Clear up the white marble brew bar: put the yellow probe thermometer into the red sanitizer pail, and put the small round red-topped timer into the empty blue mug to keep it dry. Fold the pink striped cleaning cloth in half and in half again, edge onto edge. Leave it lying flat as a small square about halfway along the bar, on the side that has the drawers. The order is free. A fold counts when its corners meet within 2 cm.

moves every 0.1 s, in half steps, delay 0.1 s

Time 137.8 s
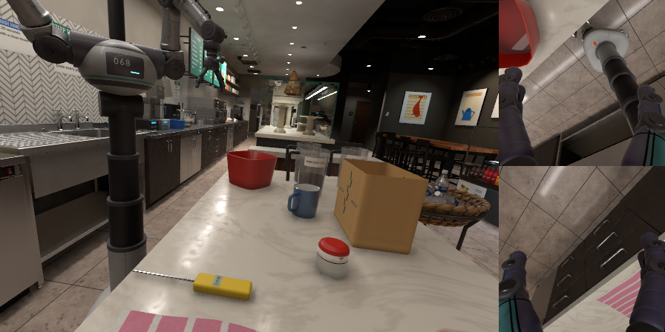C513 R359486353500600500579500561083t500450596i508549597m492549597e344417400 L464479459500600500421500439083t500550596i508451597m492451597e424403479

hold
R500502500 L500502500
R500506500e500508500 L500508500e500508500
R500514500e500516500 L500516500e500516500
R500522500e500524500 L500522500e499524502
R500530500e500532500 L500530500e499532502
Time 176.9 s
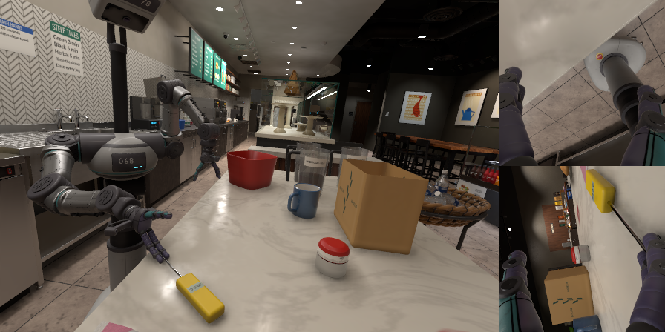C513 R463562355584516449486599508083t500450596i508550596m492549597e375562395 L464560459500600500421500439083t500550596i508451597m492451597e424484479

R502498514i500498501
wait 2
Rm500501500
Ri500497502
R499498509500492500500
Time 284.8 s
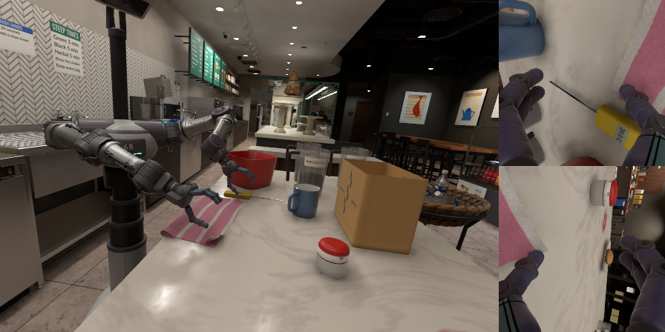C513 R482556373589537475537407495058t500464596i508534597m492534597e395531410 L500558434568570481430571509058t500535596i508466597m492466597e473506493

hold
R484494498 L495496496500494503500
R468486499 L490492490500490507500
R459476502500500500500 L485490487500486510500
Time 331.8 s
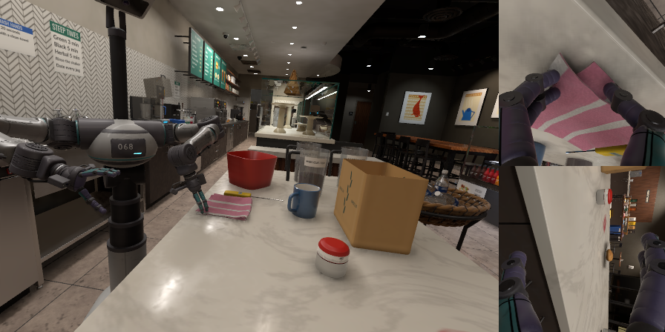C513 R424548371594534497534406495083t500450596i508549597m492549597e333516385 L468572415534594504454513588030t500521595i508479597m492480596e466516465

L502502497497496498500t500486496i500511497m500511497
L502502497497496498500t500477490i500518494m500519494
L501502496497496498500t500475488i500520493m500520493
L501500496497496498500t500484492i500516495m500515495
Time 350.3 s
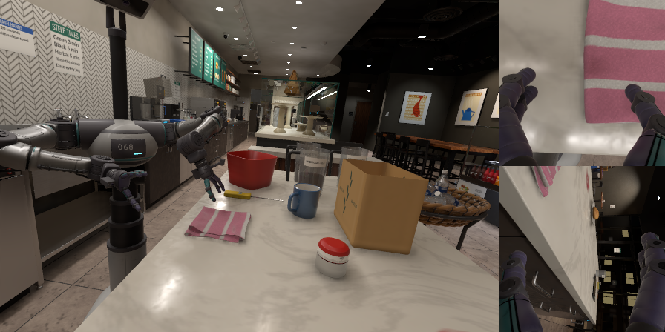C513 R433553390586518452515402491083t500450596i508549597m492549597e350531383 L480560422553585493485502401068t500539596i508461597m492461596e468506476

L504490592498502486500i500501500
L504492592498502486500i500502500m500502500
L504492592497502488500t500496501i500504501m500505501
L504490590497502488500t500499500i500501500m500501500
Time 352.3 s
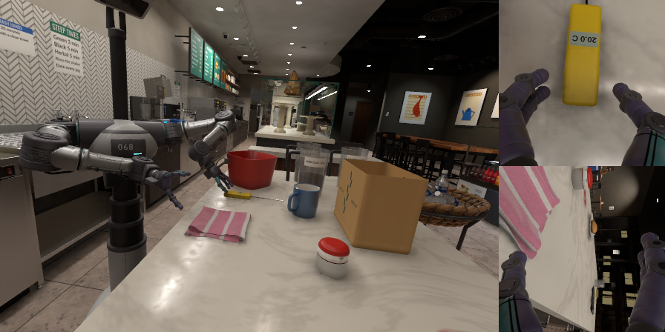C513 R463552397586517452515401492083t500450596i508549597m492549597e378532393 L485569453566574490485500401040t500525596i508474597m492474597e475511502

R581498517 L503518500t500504500i500498500m500498500
R573500516 L502512501i500499500m500499500
R564504514 Lt500500499i500502500m500502500
R549512511 Li500500499m500501500
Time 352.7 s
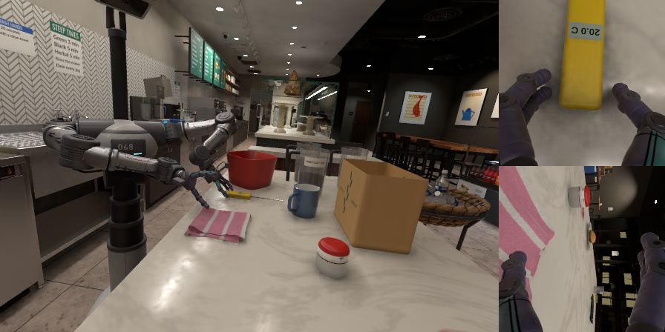C513 R479553401586516452514401492083t500450596i508549597m492549597e391533405 L485572453566574490485500401046t500529596i508472597m492472597e476512501

R535520506 Lt500493499i500506499m500506499
R522526501 Lt500481497i500514498m500514498
R513532499 Lt500478495i500517497m500518497
R508528499 Lt500472488i500523493m500526493
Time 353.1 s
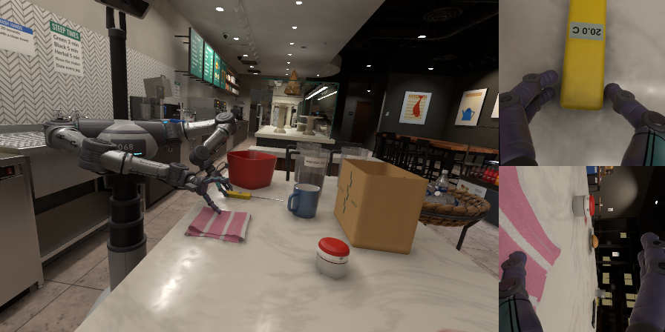C513 R485558402586516452514401492083t500450596i508549597m492549597e395537412 L485572453566574490485500401028t500519595i508480596m492479596e476512501

R506522499 Lt500504501i500499501m500499501
Lt500505502i500498501
R500504500 Lt500506502
Lm500498501
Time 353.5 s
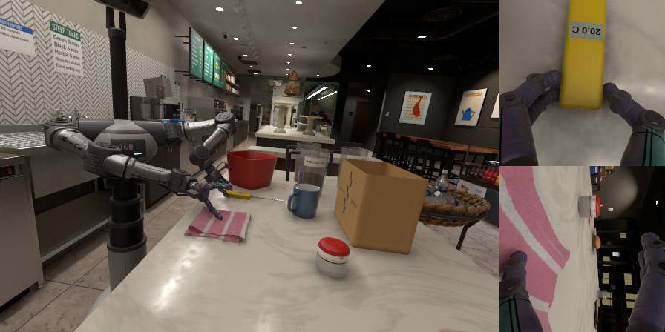C513 R486561401586516452514401492083t500451596i508549597m492549597e396539414 L485572453566574490485500401032t500522596i508479597m492480596e476512501

Rt500499500 L500500500t500499500i500501500m500500501
Lt500488497i500508498m500507499
Lt500478492i500516495m500514496
Rt500498499 Lt500474488i500520493m500520493
Lt500470483i500526489m500526489
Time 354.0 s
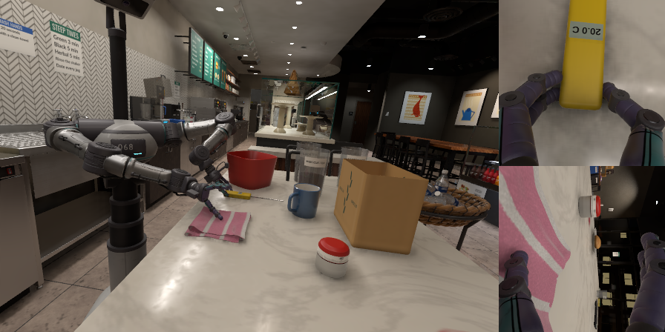C513 R486561401586516452514401492083t500451597i508549597m492549597e396539414 L485572453566574490485500401028t500519596i508480596m492480596e475512501

Lt500474486i500524491m500524491
Rt500497499 Lt500480492i500519494m500519494
Lt500480491
hold
Rt500497498
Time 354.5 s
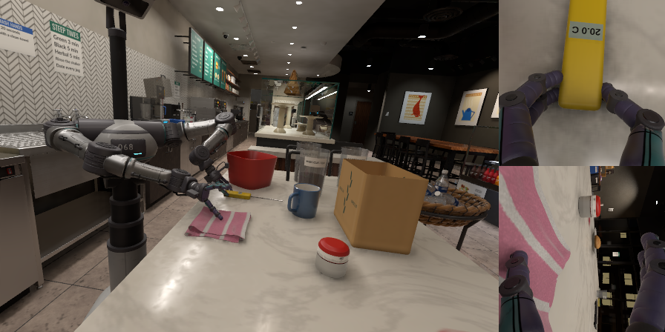C513 R486561401586516452514401492083t500451597i508549597m492549597e396539414 L485572453566574490485500401027t500518595i508481596m492481596e476512501

hold
hold
Rt500497498
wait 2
R498500489t500497498
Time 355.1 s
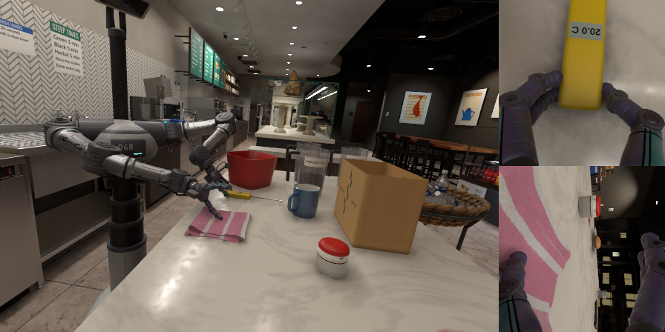C513 R486561401586516452514401492083t500450596i508549597m492549597e396539414 L485572453566574490485500401027t500518595i508481596m492481596e476512501

R495500476
R490500460e489506482
R486502448t500497499
R484500441498500499500
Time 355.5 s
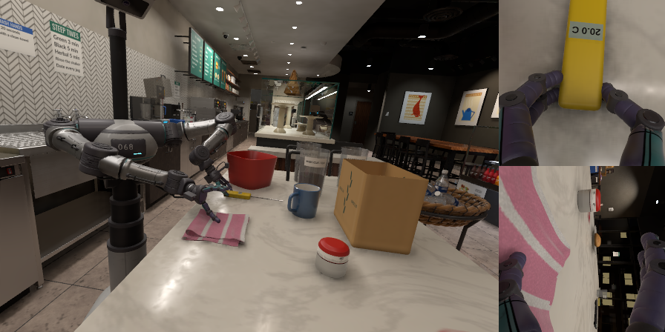C513 R484561395586516452514401492083t500450595i508549597m492549597e395539411 L485572453566574490485500401027t500518595i508481596m492481596e476512501

R484500441
R485500439t500496499
R483500438 L500498500
R482500440 L500488500e500502507
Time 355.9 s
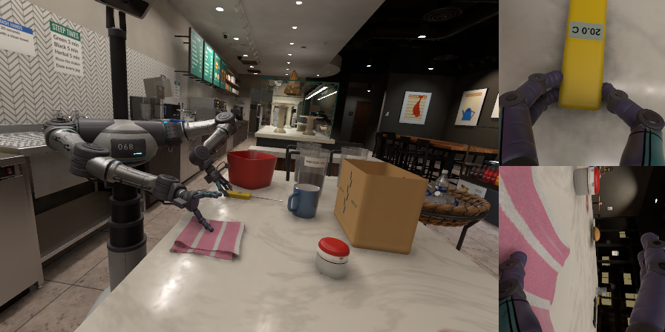C513 R481561381586515452513401493083t500451596i508549597m492549597e391539406 L485572453566574490485500401027t500518595i508481596m492481596e476512501

R484500441 L500474500
R484500441498500499500 L500466497
R485500442 L498466496500502500500
R488500449t500496498 L497468490500514500500
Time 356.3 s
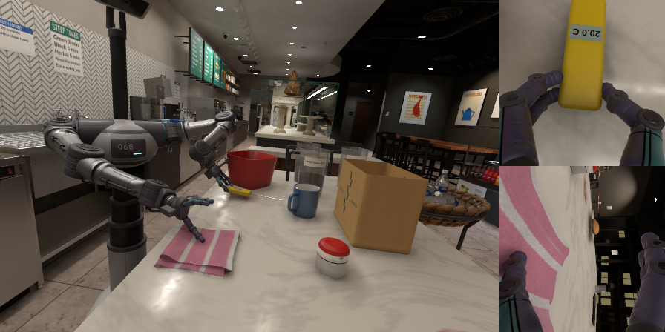C513 R478561368586514452513401493083t500450596i508549597m492549597e389540405 L485566452566574490485500401027t500518595i508481596m492481596e475510503

R490498463 L493472485502528501500t500477489i500522491m500521492
R490486483 L491478481502534501500t500474487i500524490m500524491
R487472498 L491482479500536503500t500471484i500526488m500526489
R478462503500498500500t500499500 L491486479500536503500
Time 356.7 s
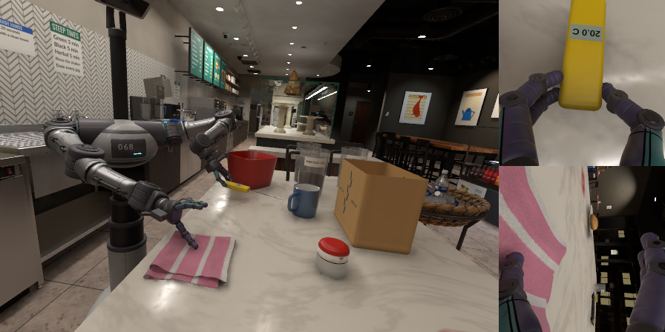C513 R476558363586514452513401493083t500447595i508549597m492549597e388538402 L484561448561575476463500407026t500518595i508481596m492481596e474509508

R465462504500492500500t500502501 L493490482500534503500
R442480498500482500500t500503502 L493494485502534501500
R424498489501470498500t500503501e398510443 L493496485502536501500
R412508485501464498500e391532453 L492498487502536501500
